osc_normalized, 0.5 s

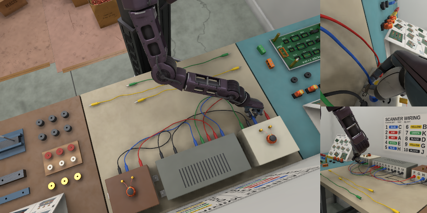R 591 -54 38, 55 -27 -79, 45 89 0, 0, tips 15 29 105, 14 48 105, 6 37 59, -8 34 51, -18 34 46. Base. Camera 544 -514 965, -28 23 -93, 72 69 -5

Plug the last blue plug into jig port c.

[-0.021, -0.010, 0.003, -0.004, -0.003, 0.000, 0.84, -0.002, 0.002, 0.000, -0.006, 0.002, -0.003, 0.000, 0.001, 0.006, 0.000, -0.001, 0.006, 0.006, -0.008, 0.024, 0.000, 0.000, 0.000]
